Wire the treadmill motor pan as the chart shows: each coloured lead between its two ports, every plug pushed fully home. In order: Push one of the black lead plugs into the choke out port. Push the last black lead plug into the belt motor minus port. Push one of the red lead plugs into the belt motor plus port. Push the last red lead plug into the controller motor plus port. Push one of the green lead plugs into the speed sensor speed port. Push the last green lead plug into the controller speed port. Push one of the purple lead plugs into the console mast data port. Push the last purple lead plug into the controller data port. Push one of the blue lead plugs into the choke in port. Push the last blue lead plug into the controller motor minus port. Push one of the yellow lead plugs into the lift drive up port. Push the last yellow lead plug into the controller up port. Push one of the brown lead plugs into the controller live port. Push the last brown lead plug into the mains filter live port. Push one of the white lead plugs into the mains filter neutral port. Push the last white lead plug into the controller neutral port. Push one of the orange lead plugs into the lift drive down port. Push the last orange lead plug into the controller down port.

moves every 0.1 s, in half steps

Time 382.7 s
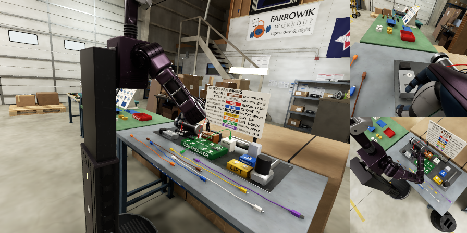C514 R511577517460591490475499597015t513520604i513559605m506536562r492534556l482533550e525538434

R482562503501466496500
R492540502501480497500
R496516501
hold
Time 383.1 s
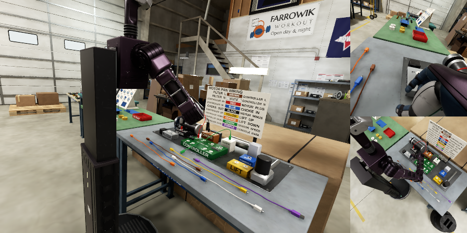C514 R510584517463592486463499593015t513520604i513559605m506536562r492534556l482533550e524540438

hold
B500499499
B500492499
B500480500
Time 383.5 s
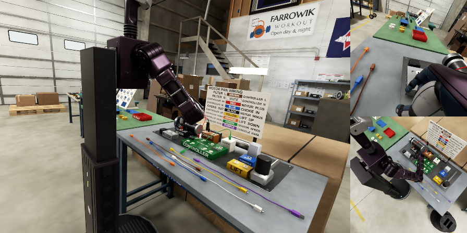C514 R511584516463592486464499593015t513520604i513559605m506536562r492534556l482533550e524540437

B501467501
B501457500
B501450500
B501448500
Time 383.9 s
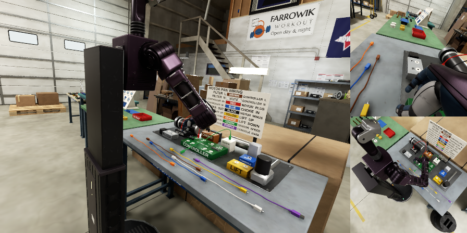C514 R523584502463592486464499593015t513520604i513559605m506536562r492534556l482533550e535540425

B502453500
B501463500
B501475500
B500489500
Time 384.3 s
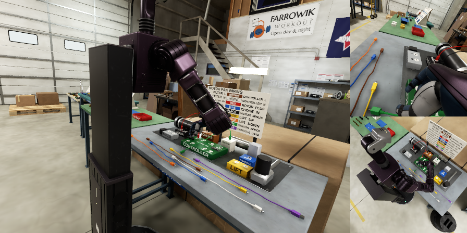C514 R533584491462592487464499593015t513520604i513559605m506536562r492534556l482533550e546540413

hold
hold
hold
hold
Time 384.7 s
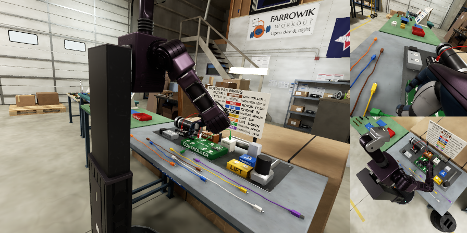C514 R532584492463592486464499593015t513520604i513559605m506536562r492534556l482533550e546540412

hold
hold
hold
hold
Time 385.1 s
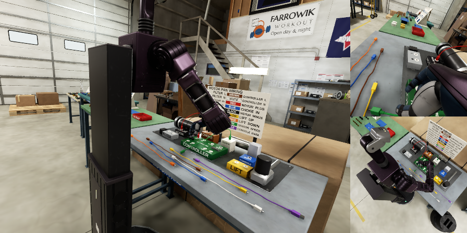C514 R533584491463592486464499593015t513520604i513559605m506536562r492534556l482533550e546540412

R476524491501496497500
R456552480502494493500
R447578477501492491500
R454586481503490491500
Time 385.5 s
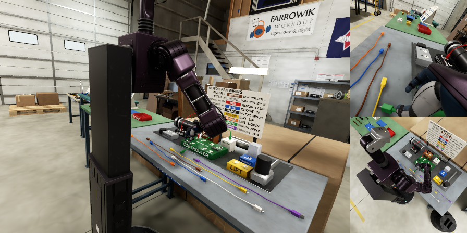C514 R525596488467593486460500591015t513520604i513559605m506536562r492534556l482533550e542543410

R469582487504492492500
R481566491503494495500
R489548497
R491532499
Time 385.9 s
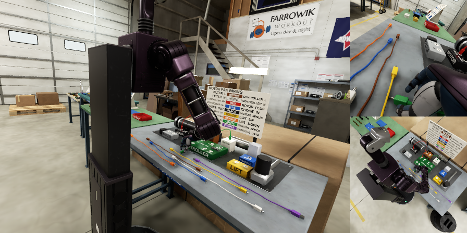C514 R522608486470594486456499590015t513520604i513559605m506536562r492534556l482533550e537547411

R496516499
hold
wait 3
R499500503
R499500504
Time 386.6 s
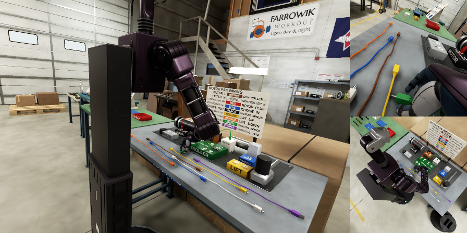C514 R521610486470595486456499590015t513520604i513559605m506536562r492534556l482533550e536547411

hold
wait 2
Rt500504500i500495500
R499500498
Rt500504500i500495500
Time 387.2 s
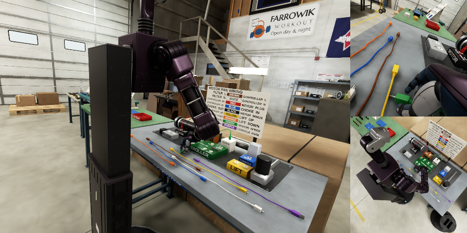C514 R521610486470595486456499590011t513523604i513556605m506536562r492534556l482533550e536547411

Rt500504500i500495500
Ri500495500
Rt500504500i501495500
Rt500504500i501494500
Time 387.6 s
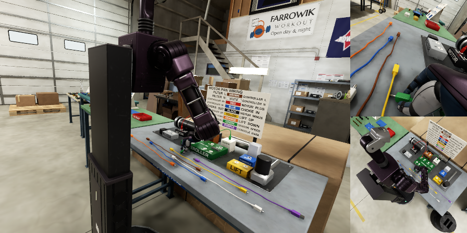C514 R522610486470595486456499590005t513526604i513551606m506536562r492534556l482533550e536547411

Rt499500500i500497500
Rt500505498i501493497r500500499
Rt501511496i502489495m500500498r500500497l500500498
Rt502516494i502487494m500500497
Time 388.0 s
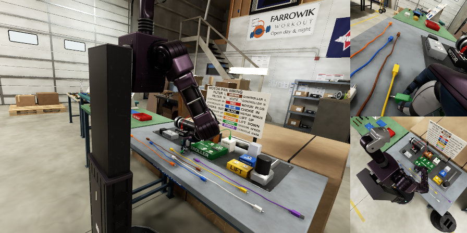C514 R522610486470595486456499590003t513526604i514548605m506536562r492534555l482533550e536547411

Rt502515495l501500498
R498486501i502488496m500500497r500500498l501500498
R500460500501500497500t502513496m500500497r500500498
R499430498504500492500i502488496r500500498l500500498
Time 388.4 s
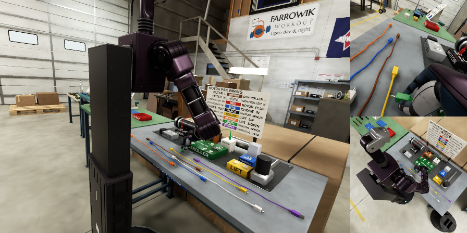C514 R522606486471595487456499590002t513528604i514548605m506536558r492534552l483533547e537547410

R495406497509498482500
R493394498511498476500m500500497r500500498l500500498
R497392499513498473500
R513400502513498475500
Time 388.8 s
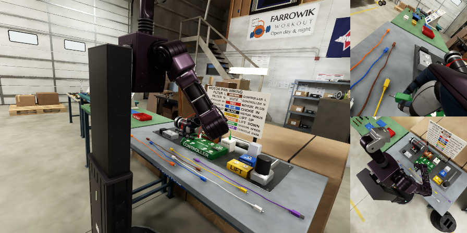C514 R522586486486599493455500589002t513528604i513548605m506537555r492533550l482533545e542542403

R538408507515496474500m500501498r500501498l500501498
R566426509515496474500
R586450509513496473500
R600468511513498473500
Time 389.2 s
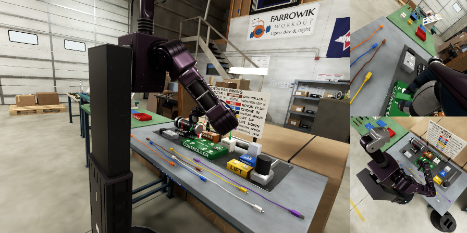C514 R534571487505600504453499588003t513528604i513548605m506537553r492534548l482534543e549536401

R602480512513498475500
R602484512515498474500r500501499l500501500
R602484510514498472500
R600484511514498472500
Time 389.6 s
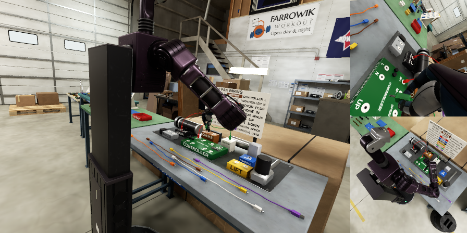C514 R556567489522597513451499587003t513528604i513548605m506538553r492535547l482535543e554530399

R602484512514498472500
R592488528515496474500
R572488551515496474500
R530496570516498472500
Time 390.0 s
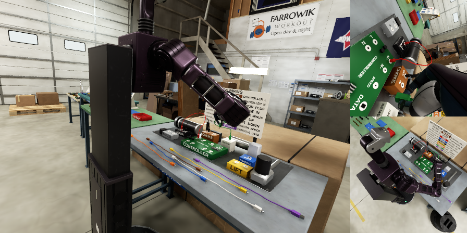C514 R576564495539589524449499586003t513528604i513548605m506538553r492535547l482535543e557527402

R478510578516498472500
R452538567516498472500
R454572548517498474500
R472596525516498476500
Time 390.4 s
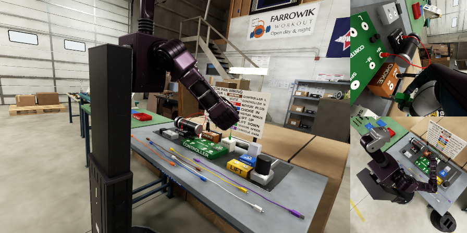C514 R572571509554577534448499585003t513528604i513548605m506538553r492535547l482535543e551535410

R484606509512498479500
R492594500508498485500
R491574499
R493548498501500497500
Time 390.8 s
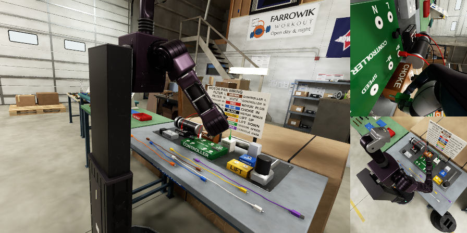C514 R571589510561569539447500585003t513528604i513548605m506538553r492535547l482535543e543542411

R494522500
hold
hold
hold
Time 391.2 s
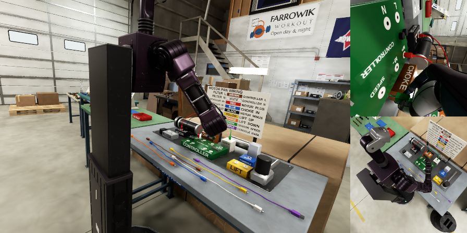C514 R571592510562569539447500585003t513528604i513548605m506538553r492535547l482535543e542543412

hold
R497504499505500503500
R497510499511500507500
R499512496513500508500
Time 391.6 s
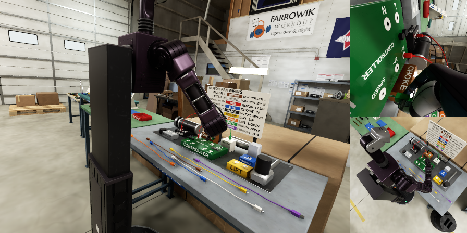C514 R570593510560569541447496585003t513528604i513548605m506538553r492535547l482535543e543543411

R501512497513500507500
R499512498508500504500
R499512498
R498510501
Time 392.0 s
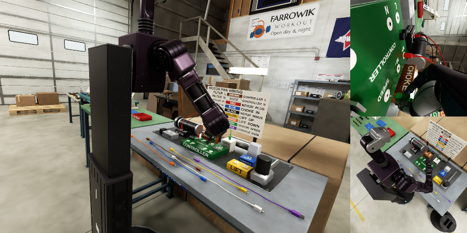C514 R571595509558568545447489584003t513528604i513548605m506538553r492535547l482535543e544541411

R498510501t503512496i502488495r499501500
R496508501
R498508501
hold
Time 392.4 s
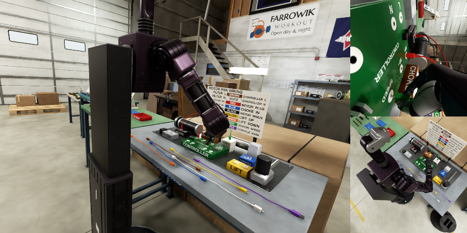C514 R571597509558568545447489584003t513528604i513548605m506538553r491536547l482535543e544541412

hold
hold
R498506501t503519493i503483492
R498510501t504522491i504480490
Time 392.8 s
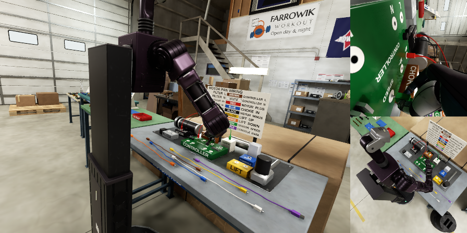C514 R571597509558568545447489584003t513528604i514548605m506538553r491536547l482535543e544541412

R498512501t504522491i503479490
R500512500i501478489
R497514499t505522491i503478490
R497516499
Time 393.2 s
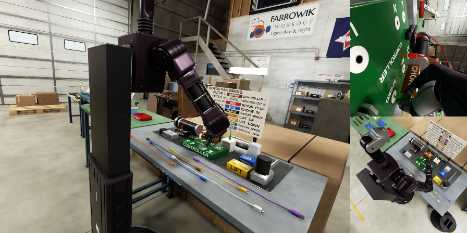C514 R571599509558568545447489584002t512529604i513548605m506537553r491536547l482535543e545541413

R500518500
R502518499
R501520497
R501518497
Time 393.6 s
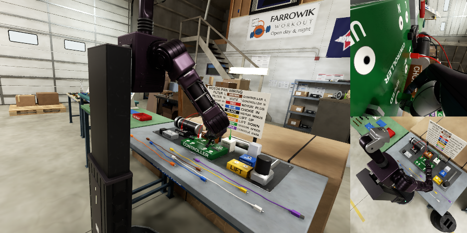C514 R571600509558567546447489584001t511530604i513549605m506537553r491536547l482535543e545541414

R501518497t508520491
hold
hold
R498512501488500495500t506515495i503482493
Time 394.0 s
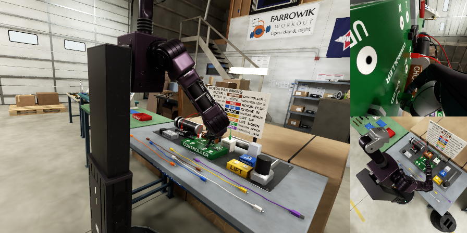C514 R571600509558567546447488584001t511530603i513549605m506537553r491536547l482535543e545540414

R496508501480500490500t502505499i501494498
R487498493482500491500t500499500i500501500
R476486484491502497500t500497500i500503500
R464458478494504502500t500496500i500504500e462524459
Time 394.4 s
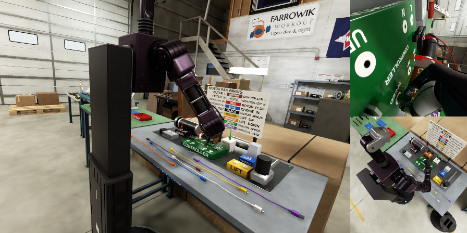C514 R569600508561568540447499585004t511528604i513552606m506537553r491536547l482535543e540545412

R459432475495508506500t501491500i500508499m500500502r500500501l501498502
R465424482492516513500t501494501i499507500m500499506r500498505l500499502
R478430490488524523500m500499504r500499504l500498505
R489434497487528527500t501499501i500501500m499500505l500499504
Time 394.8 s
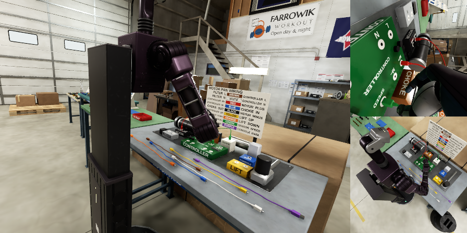C514 R562586503558576530456499590014t512521604i512559606m506536557r491534551l482534546e534548407

R493434498487528527500t501499500m500500502r500498503l500500503
R494434495490528528500m500500502r500498503l501500501
R495436491490528528500m500500502l501500501
R494442481492528528500l501500501
